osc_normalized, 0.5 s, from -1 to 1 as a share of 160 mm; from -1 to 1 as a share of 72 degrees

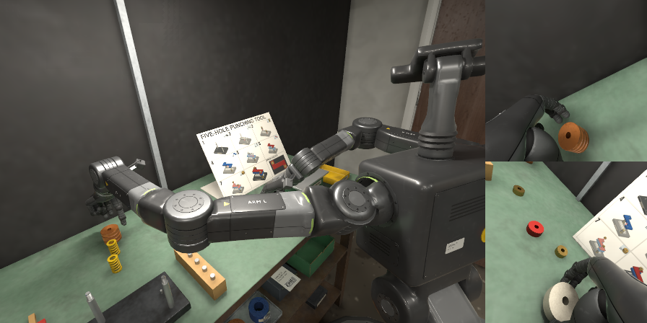R 350 257 32, 0 0 -100, 76 65 0, 51, tips 15 13 124, 24 79 125, 6 80 125, -10 43 56, -22 42 51. L 437 778 91, -1 -2 -100, -78 -62 2, 74, tips 15 -2 124, 24 -91 125, 6 -91 125, -10 -40 66, -21 -39 59. Base. Camera -298 551 553, 87 -26 -42, -31 -95 -7

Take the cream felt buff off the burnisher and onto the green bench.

[-0.001, 0.003, -0.072, 0.000, 0.000, 0.000, 0.25, 0.000, 0.000, 0.000, 0.000, 0.000, 0.000, 0.000, 0.000, 0.000, 0.000, 0.000, 0.000, 0.000, 0.000, 0.000, 0.036, 0.155, -0.007, 0.000, -0.002, 0.015, -0.55, 0.000, 0.000, 0.000, 0.000, 0.000, 0.000, 0.000, 0.000, 0.000, 0.000, 0.000, 0.000, 0.000, 0.000, 0.000, 0.000, 0.000, 0.000]
